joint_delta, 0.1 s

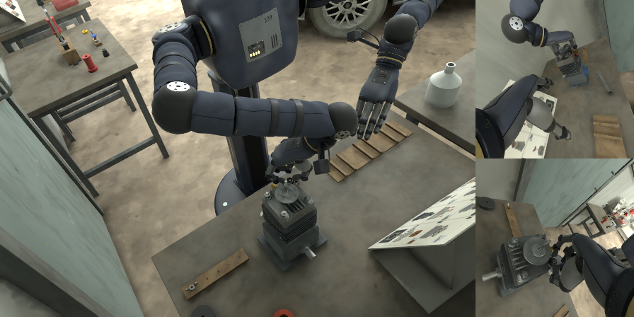R joints 102 24 -113 93 115 -107 -157, 451 -166 204, 0 0 -100, -74 -67 0, 6, tips 13 32 106, 24 61 108, 7 45 69, -10 41 62, -22 41 56. L joints 85 57 -87 126 84 -44 9, 440 75 248, 3 -19 -98, -47 87 -18, 96, tips 15 14 122, 21 -109 123, 4 -109 124, -13 -109 121, -28 -107 100. Torso joints 691. Base. Camera 896 -456 894, -63 25 -74, 52 84 -16

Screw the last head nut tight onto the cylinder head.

R500500500500500500500495t495504500i503495500m500500499r500500500l500500500 Lt500500500i500500500r500500500l500500499 B500500500
